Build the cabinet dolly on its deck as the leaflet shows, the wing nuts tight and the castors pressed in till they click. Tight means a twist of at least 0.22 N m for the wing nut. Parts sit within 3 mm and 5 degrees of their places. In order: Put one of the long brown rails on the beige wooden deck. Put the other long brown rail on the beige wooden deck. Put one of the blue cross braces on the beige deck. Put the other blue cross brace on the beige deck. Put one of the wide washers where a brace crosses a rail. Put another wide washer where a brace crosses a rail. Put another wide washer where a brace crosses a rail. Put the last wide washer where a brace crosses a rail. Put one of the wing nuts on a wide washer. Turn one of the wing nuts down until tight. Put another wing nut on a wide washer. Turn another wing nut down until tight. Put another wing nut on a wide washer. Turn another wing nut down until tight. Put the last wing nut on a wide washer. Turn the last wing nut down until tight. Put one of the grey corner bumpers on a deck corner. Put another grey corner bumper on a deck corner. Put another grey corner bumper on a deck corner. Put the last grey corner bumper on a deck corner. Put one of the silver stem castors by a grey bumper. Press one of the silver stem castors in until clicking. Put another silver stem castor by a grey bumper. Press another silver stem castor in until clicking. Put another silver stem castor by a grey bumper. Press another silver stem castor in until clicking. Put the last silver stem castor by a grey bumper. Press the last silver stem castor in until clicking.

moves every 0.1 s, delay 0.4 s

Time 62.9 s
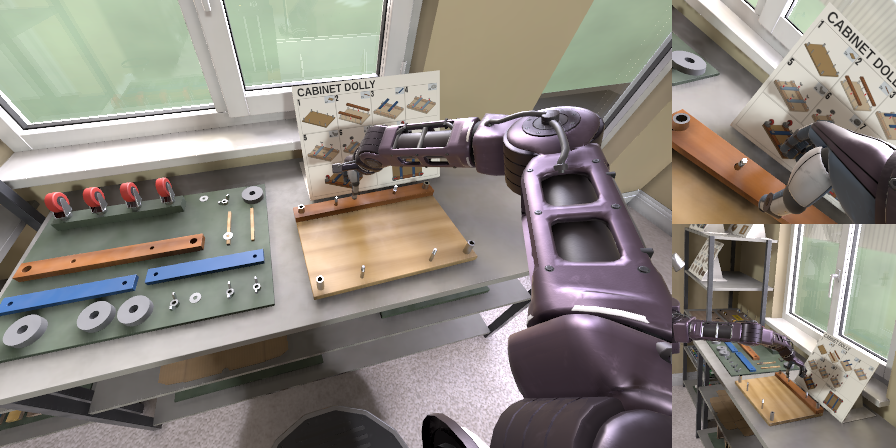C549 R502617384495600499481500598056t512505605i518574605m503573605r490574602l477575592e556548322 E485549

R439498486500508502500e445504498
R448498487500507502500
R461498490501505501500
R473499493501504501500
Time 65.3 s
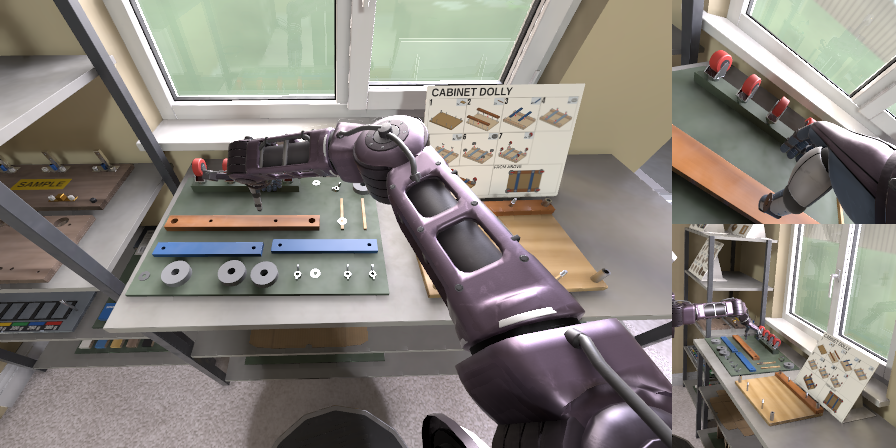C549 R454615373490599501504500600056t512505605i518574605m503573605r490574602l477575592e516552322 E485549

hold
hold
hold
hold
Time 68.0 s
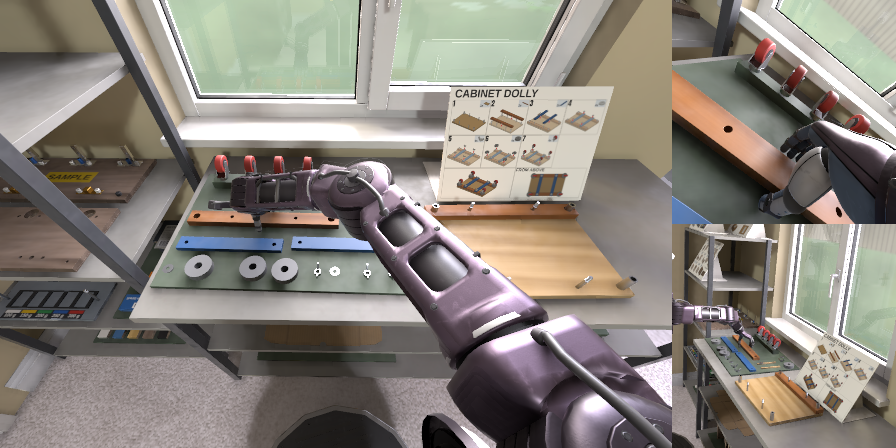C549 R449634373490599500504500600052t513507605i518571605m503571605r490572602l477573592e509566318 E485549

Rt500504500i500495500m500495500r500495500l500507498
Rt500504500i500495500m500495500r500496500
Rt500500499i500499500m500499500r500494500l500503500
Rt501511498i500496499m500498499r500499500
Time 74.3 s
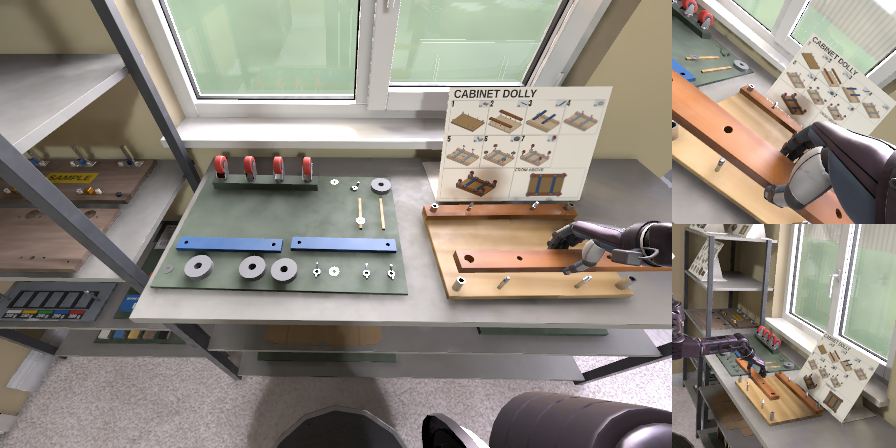C549 R605610323490599499500500600034t512515604i517562605m503562606r489563602l477569592e611564233 E485549

R499507500
hold
R498499500
hold
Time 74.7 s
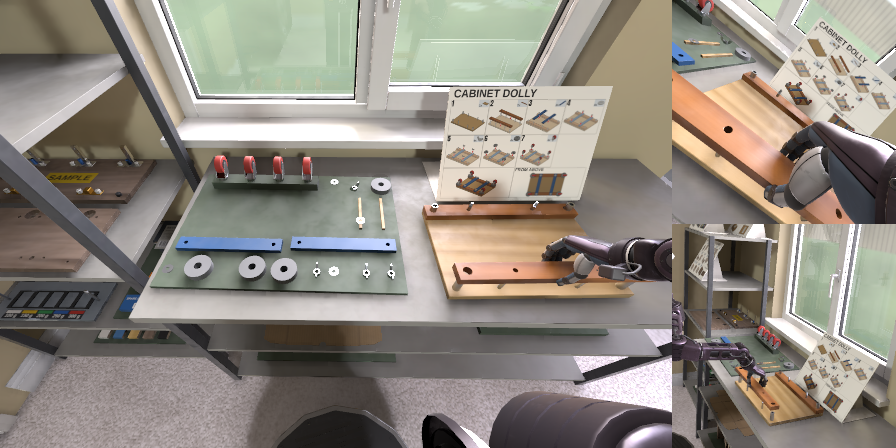C549 R607619322490600499500501600034t512515604i517562605m503562606r489563602l477569592e610565234 E485549

hold
R499500501
R499502501
R499504501
R499505501
R499505501
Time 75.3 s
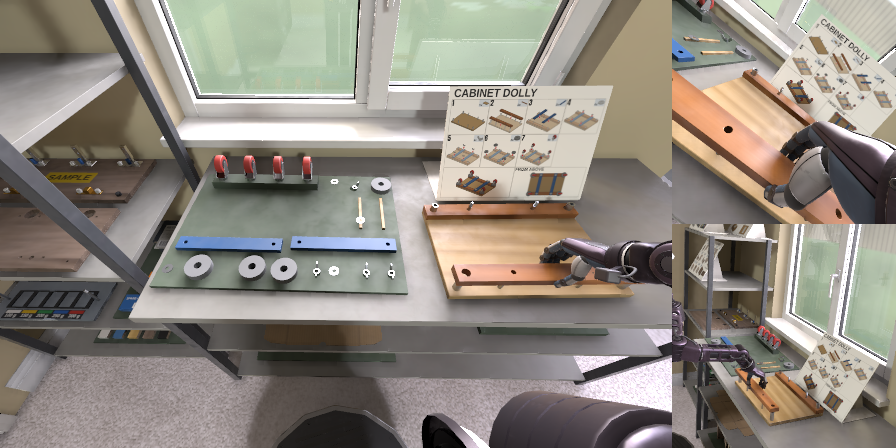C549 R607619322490600499500501600034t512515604i517562605m503562606r489563602l477569592e610565234 E485549

R499505500
R499505500
R499505500
R499505500
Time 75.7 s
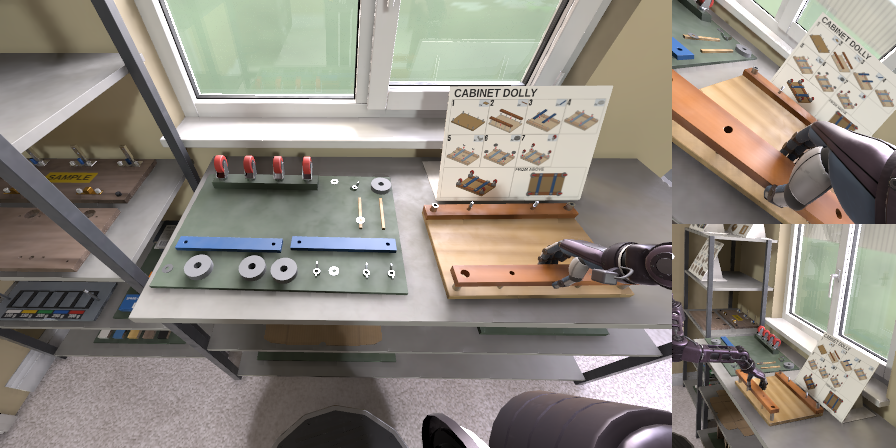C549 R607622323490600499500501600034t512515604i517562605m503562606r489563602l477569592e611565235 E485549

R499505500
R499505500
R499505500
R499505500
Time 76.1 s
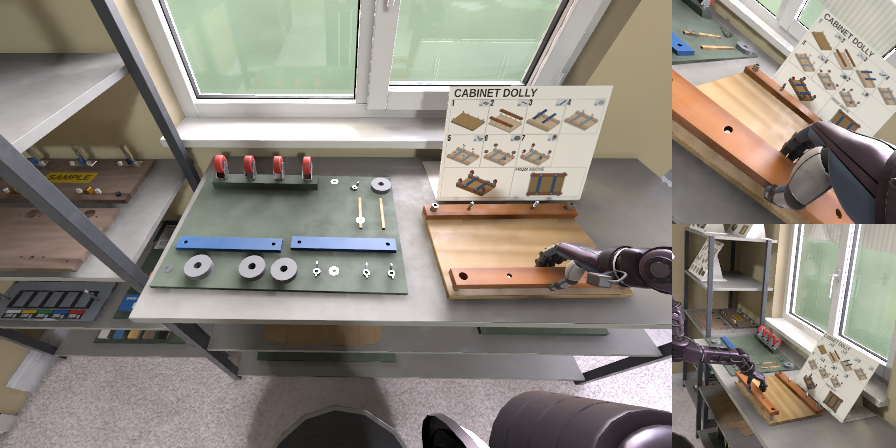C549 R607624323490600499500501600034t512515604i517562605m503562606r489563602l477569592e611566235 E485549

R499505500
R499505500t503527492l500499500
R499505500
R499505500
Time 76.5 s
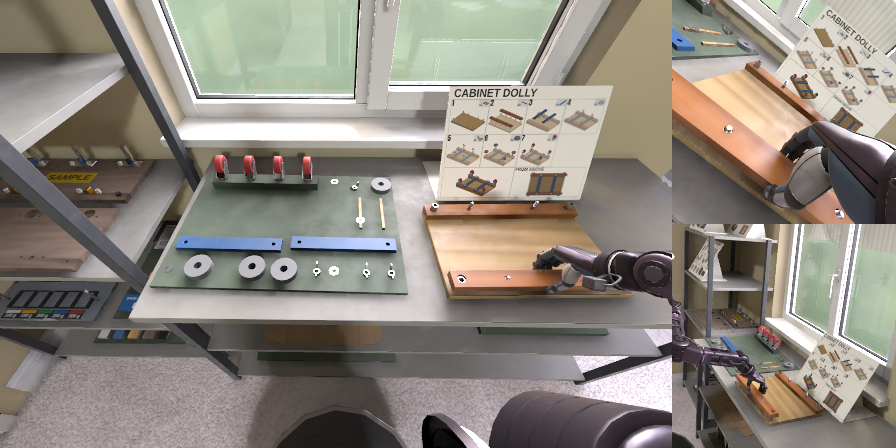C549 R607627323490600499500501600034t512515604i517562605m503562606r489563602l477569592e611566236 E485549

R498505500e499505501
R498505500
R499505501
R499504500
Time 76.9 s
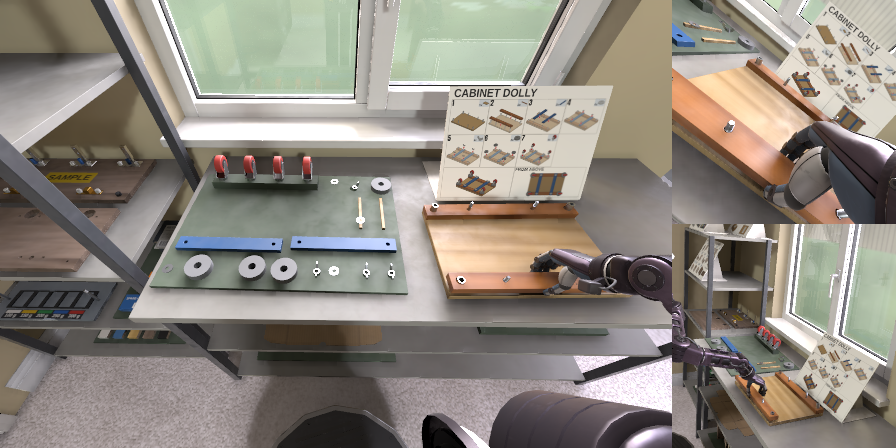C549 R607629323490600499499501600034t512515605i517562605m503562606r489563602l477568592e611566236 E485549

hold
R499499500
hold
hold
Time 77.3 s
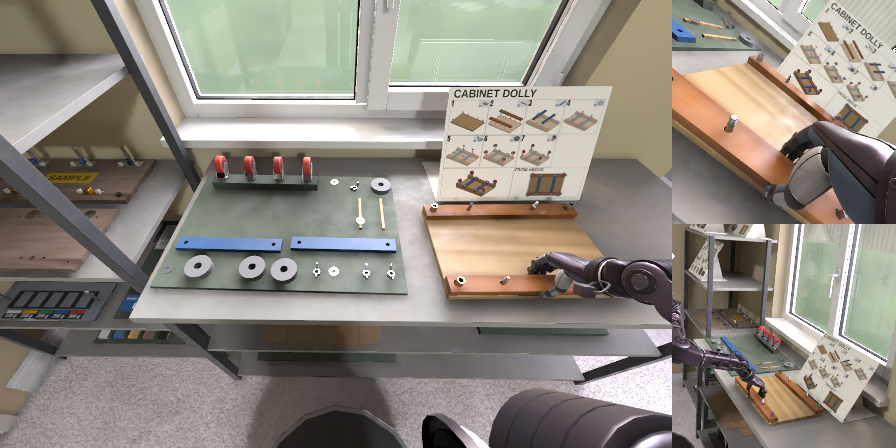C549 R607632323490600499499501600034t513515605i517562605m503562605r489562602l477568592e611568237 E485549

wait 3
R499500501t501517497i500492499m500495499r500498500
Rt500503500i500499500m500499500r500499500
Rt500498500i500502500m500502500r500502500l500502500
Rt500497500i500504500m500504500r500504500l500504500
R499500500t500493500i500508500m500508500r500508500l500507500
Rt500493500l500505500
Rt500496500l500500499
Rl500498500
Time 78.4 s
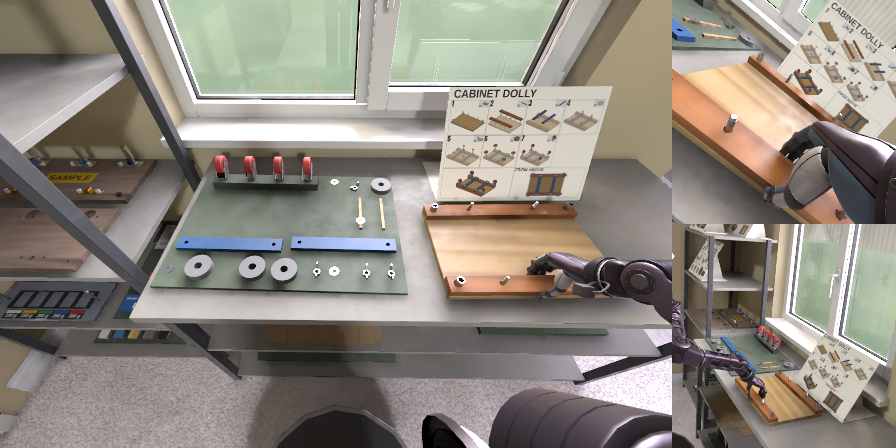C549 R607632323490600499499501600038t512512605i517563605m503563606r489563602l477569592e611567237 E485549

Rt500501500
hold
Rt500501500
hold
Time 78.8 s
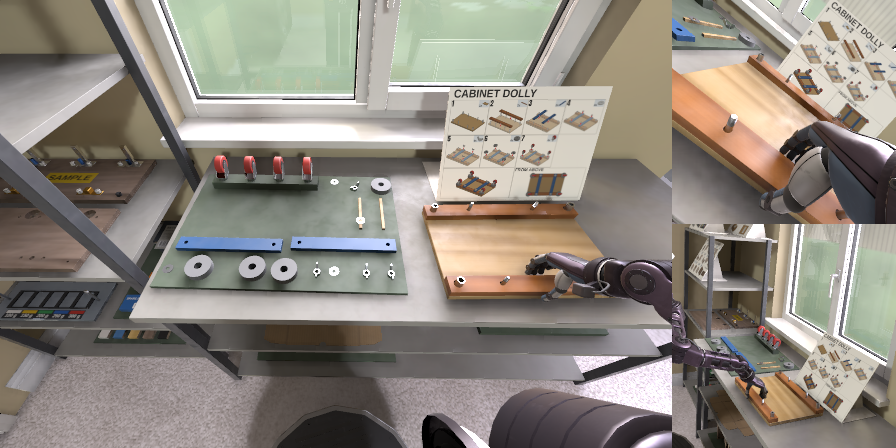C549 R607632323490600499500501600051t512506605i517570605m503571606r489571602l477573592e611567237 E485549

hold
R497487500
R495475501
R491472501
R487476502
R481482503
R474486505e500502503
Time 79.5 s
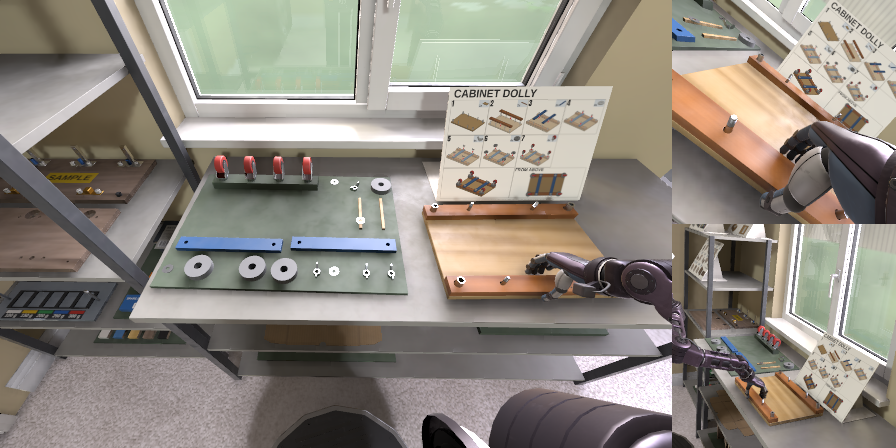C549 R607629323490600499499501600051t512507605i517571605m503571606r489571602l477573592e611566236 E485549

R460491508500500500500
R446495510
R436498511e503499528
R433499512
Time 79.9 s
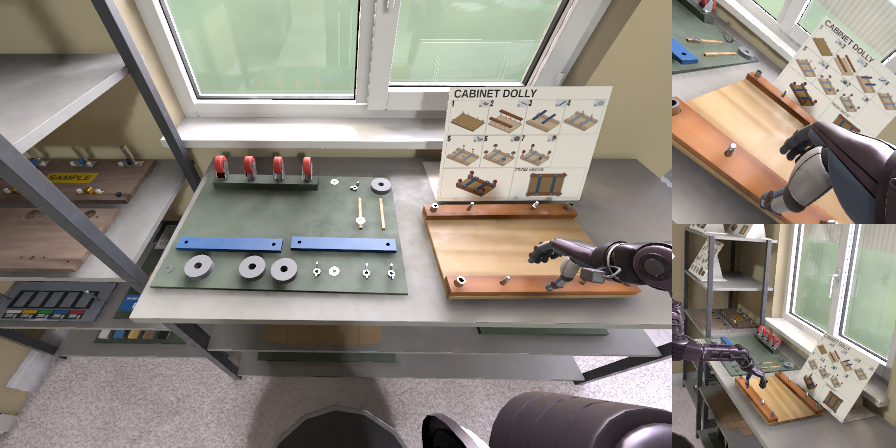C549 R601620324490600499500501600051t512507605i517571605m503571606r489571602l477573592e611565236 E485549

R434499512501501500500
R433499512e497477561
R433499511e489474569
R432501511e479478574
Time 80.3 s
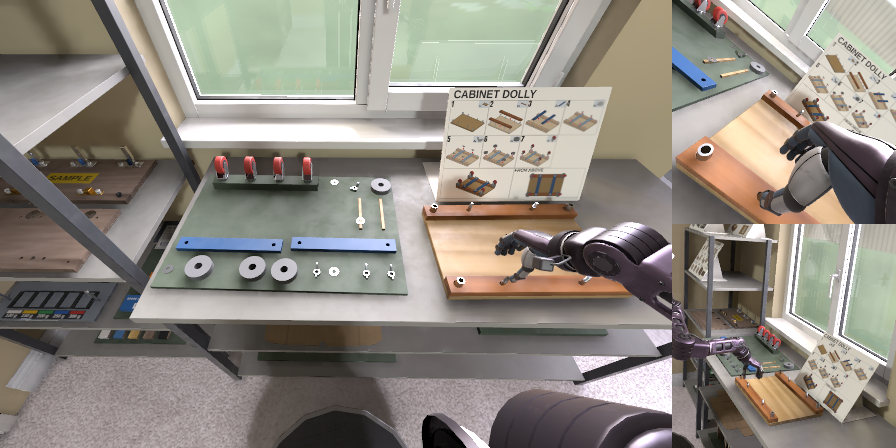C549 R579618328491600499500501600051t512507605i517571605m503571606r489571602l477573592e612565247 E485549

R432500512
R432500511
R432499511e453495567
R432499511500500501500e446497560
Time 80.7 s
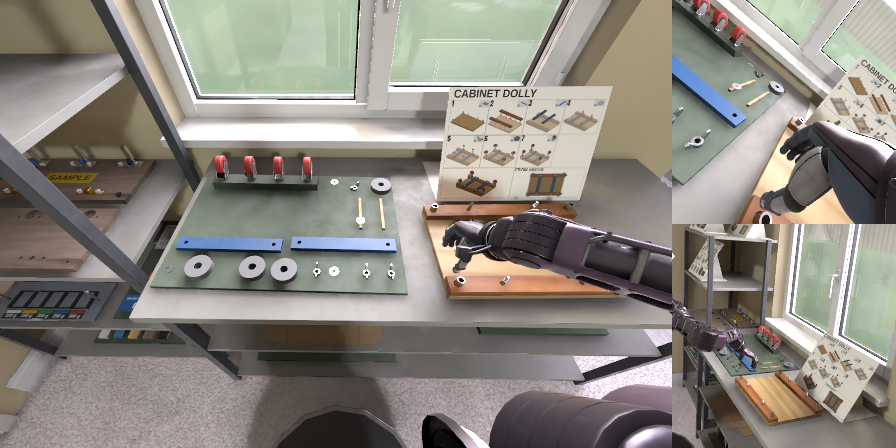C549 R552618333491600500500500600051t512507605i517571605m503571606r489571602l477573592e608555275 E485549

R434499510e440496552
R433499510e438496545
R433500510e431490538
R434499510501501501500e433492529
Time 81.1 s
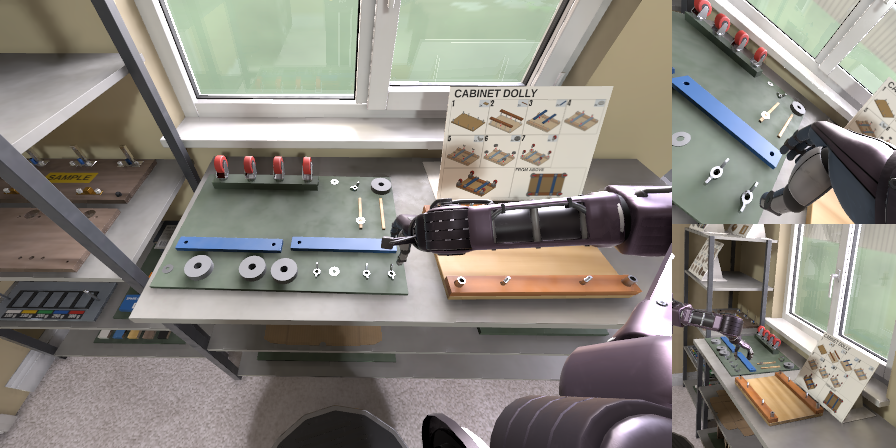C549 R524617337491600499501501600051t512507605i517571605m503571606r489571602l477573592e589551303 E485549

R434498511e435501521
R434499510e438507515
R434499510e437506509
R434500510e437506504
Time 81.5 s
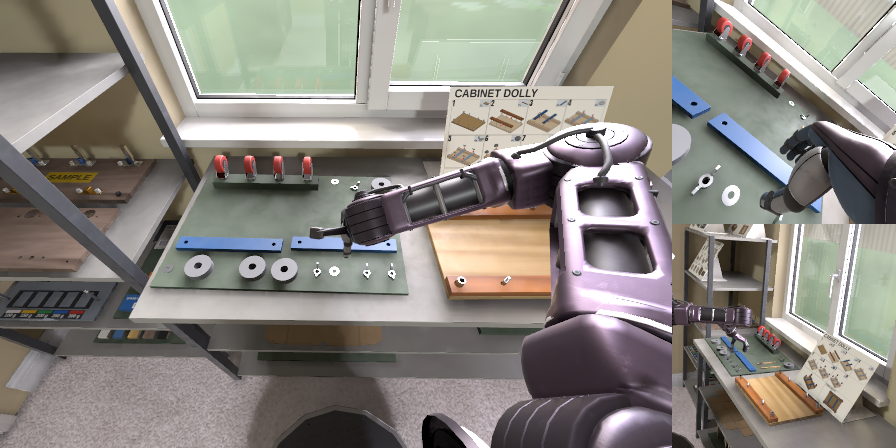C549 R497618342490600499501501600051t512507605i517571605m503571606r489571602l477573592e561548320 E485549

R434500510e438510499
R435498510e439508494
R441501509
R450499508
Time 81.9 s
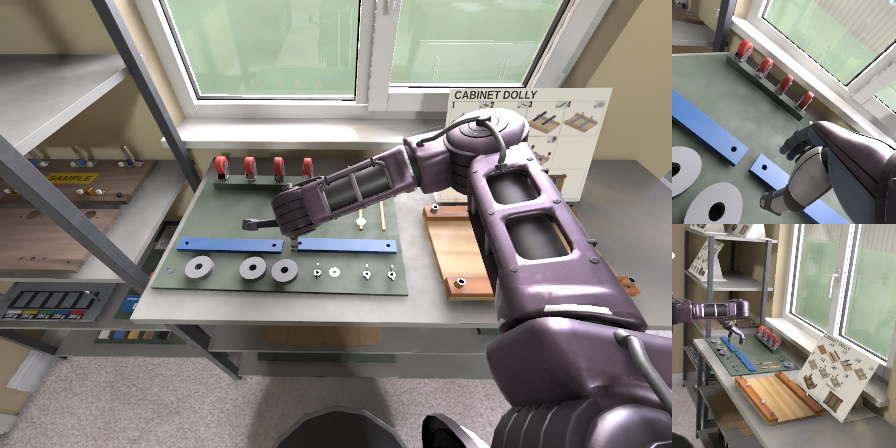C549 R470617347490600500502501600051t512507605i517571605m503571606r489571602l477573592e535551324 E485549

R463498506
R476499504e478512491
R488500502e490510495
Re497506499
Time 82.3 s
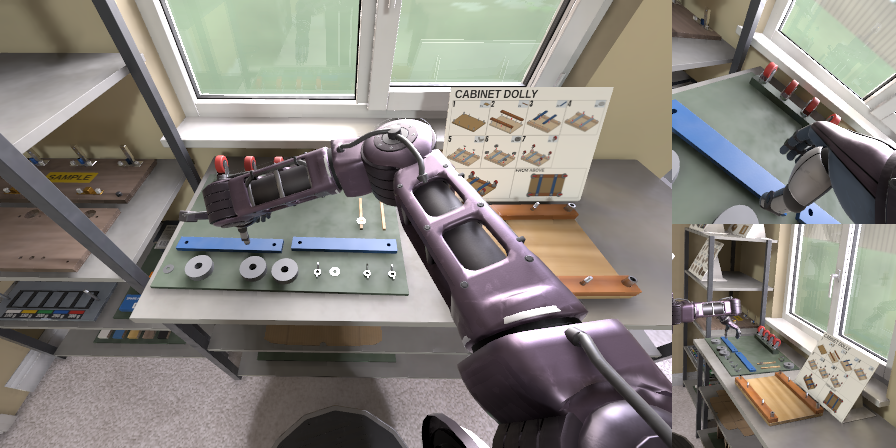C549 R444618351490599499502501600051t512507605i517571605m503571606r489571602l477573592e512555321 E485549

R500500500
hold
hold
hold
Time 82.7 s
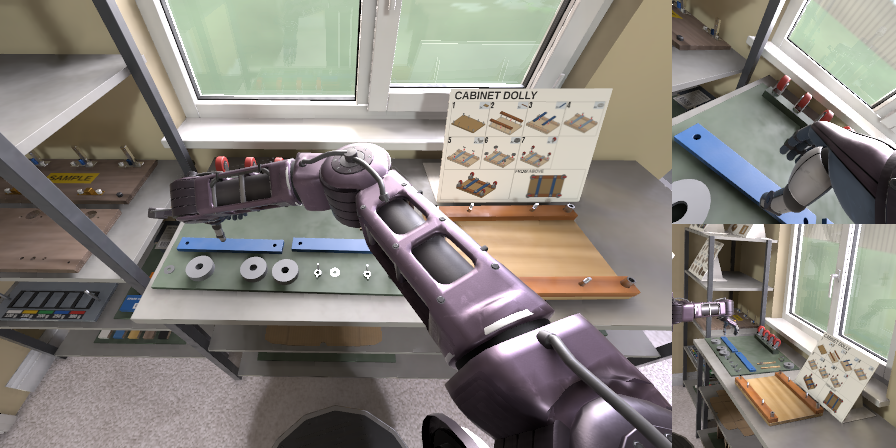C549 R436619353490599500502500600051t512507605i517571605m503571606r489571602l477573592e506560318 E485549

hold
hold
R501499499
hold
R501499499
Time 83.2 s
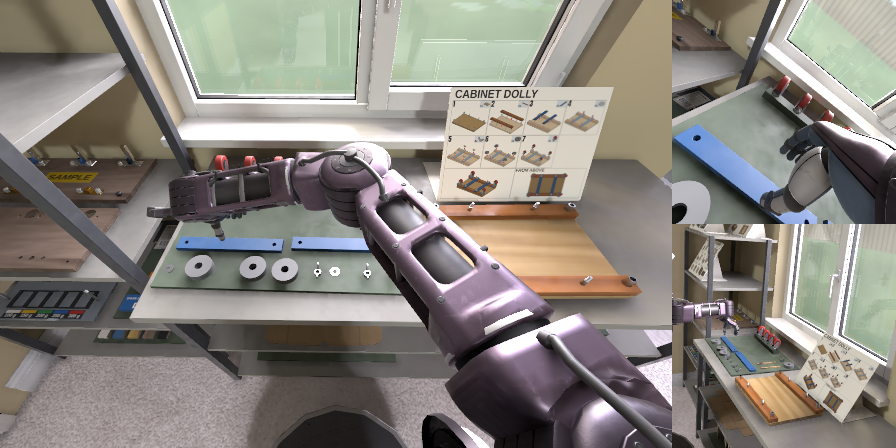C549 R435618353490599500502500600051t512507605i517571605m503571606r489571602l477573592e506559318 E485549

hold
hold
hold
hold
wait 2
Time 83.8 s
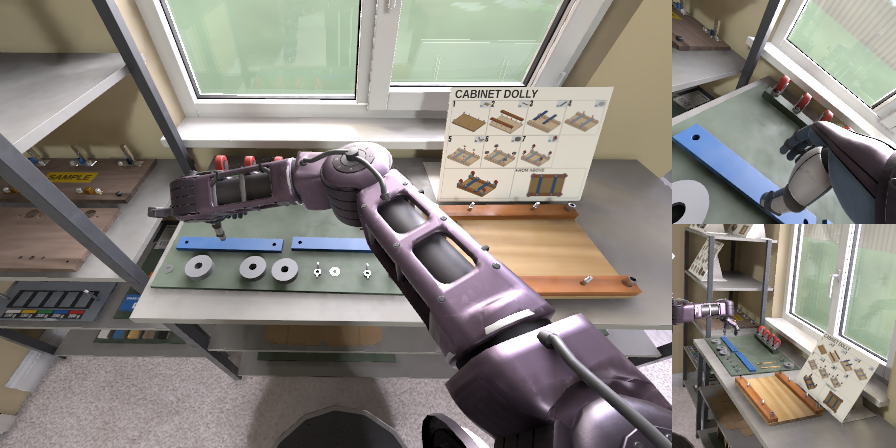C549 R436618353490599500502500600051t512507605i517571605m503571606r489571602l477573592e506558318 E485549

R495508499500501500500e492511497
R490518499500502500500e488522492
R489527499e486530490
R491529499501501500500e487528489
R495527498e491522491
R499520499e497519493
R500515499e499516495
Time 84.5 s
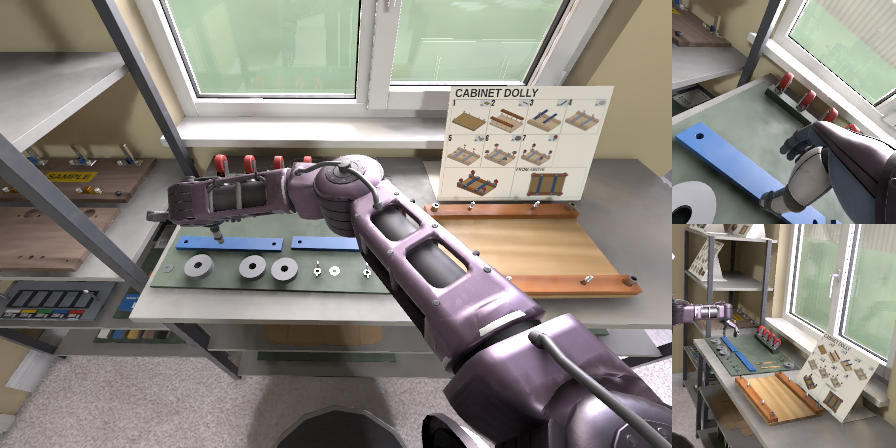C549 R433624353490599500503500600051t512507605i517571605m503571606r489571602l477573592e503566316 E485549

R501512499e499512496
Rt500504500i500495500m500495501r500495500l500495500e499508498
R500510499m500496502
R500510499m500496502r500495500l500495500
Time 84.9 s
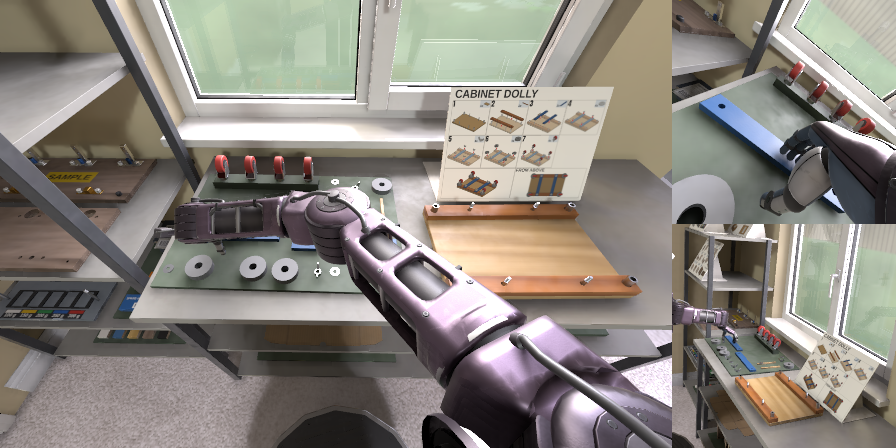C549 R432632353490599501504499600050t512507605i517571605m503570605r489571602l477573592e500574313 E485549

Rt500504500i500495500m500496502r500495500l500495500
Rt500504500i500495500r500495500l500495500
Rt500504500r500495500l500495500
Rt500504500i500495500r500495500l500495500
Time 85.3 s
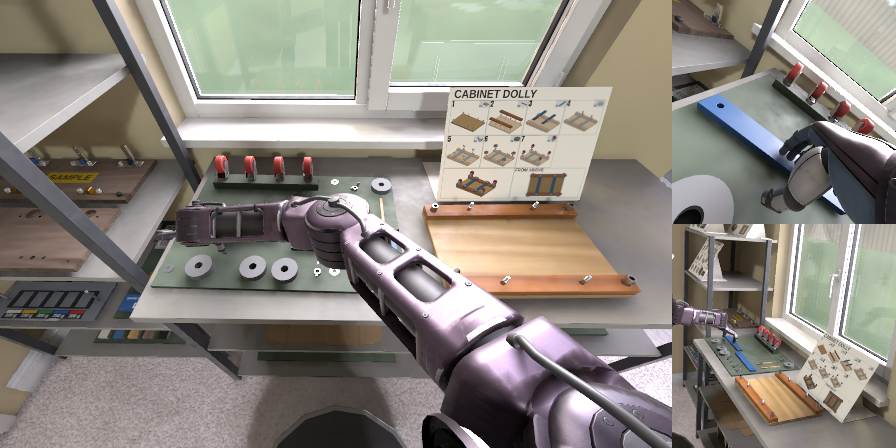C549 R431632354490599503504497600045t513511605i517568605m504568604r489566602l477568592e500574313 E485549

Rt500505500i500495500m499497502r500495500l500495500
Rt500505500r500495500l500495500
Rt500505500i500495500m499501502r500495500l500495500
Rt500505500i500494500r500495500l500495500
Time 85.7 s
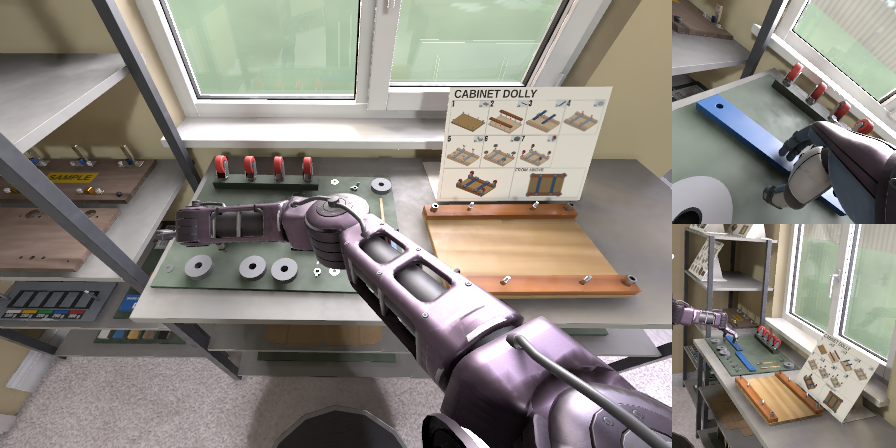C549 R431632354490599504504497600040t513515605i518567606m504568604r489561602l477562592e500574313 E485549

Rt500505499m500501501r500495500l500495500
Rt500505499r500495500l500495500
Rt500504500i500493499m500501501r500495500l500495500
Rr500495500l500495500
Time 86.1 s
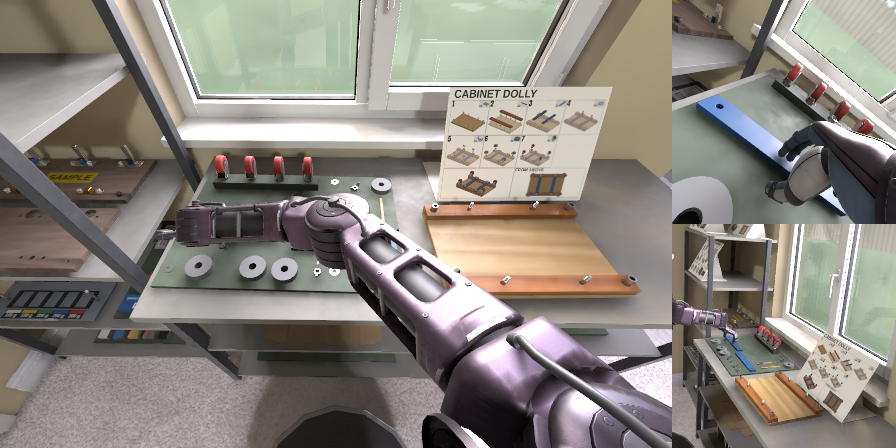C549 R431632354490599504504497600034t513521605i517566606m504568604r489555602l477556592e500574313 E485549

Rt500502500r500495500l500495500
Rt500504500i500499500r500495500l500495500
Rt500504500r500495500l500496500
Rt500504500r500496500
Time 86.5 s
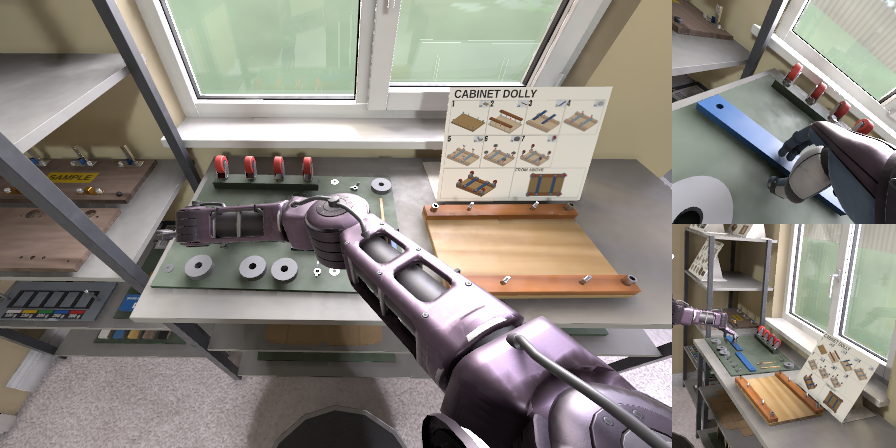C549 R431632354490599504504497600029t513525605i518566606m504568604r489549602l477550592e500574313 E485549

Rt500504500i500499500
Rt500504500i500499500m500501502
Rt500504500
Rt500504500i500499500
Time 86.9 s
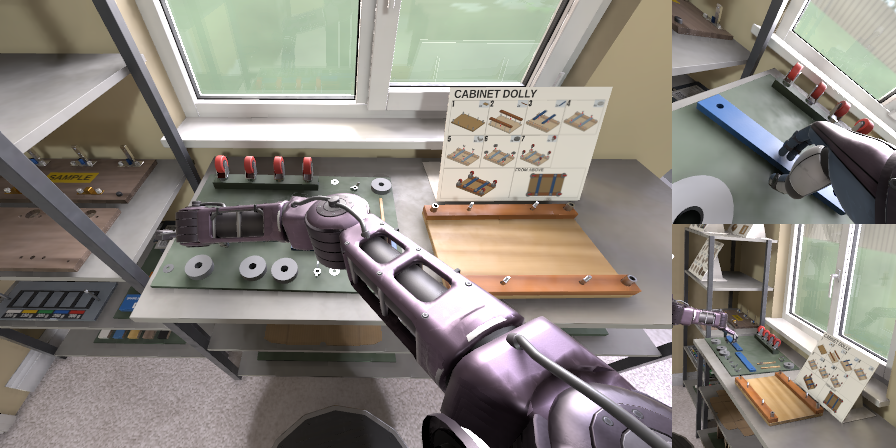C549 R431632354490599504504497600026t513529605i518567606m504569604r489543602l476545592e500574313 E485549

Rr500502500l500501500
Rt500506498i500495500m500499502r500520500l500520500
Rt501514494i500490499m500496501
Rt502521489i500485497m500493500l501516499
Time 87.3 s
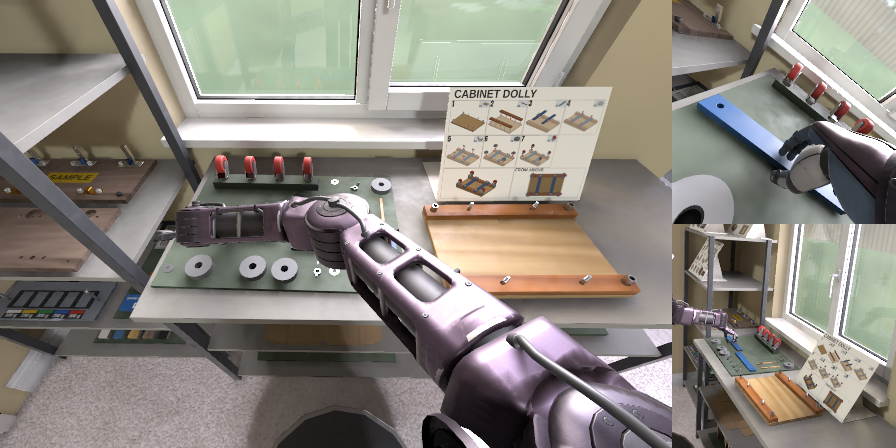C549 R431632354490599504504497600022t513534605i518567606m504569604r489542602l476544592e500574313 E485549

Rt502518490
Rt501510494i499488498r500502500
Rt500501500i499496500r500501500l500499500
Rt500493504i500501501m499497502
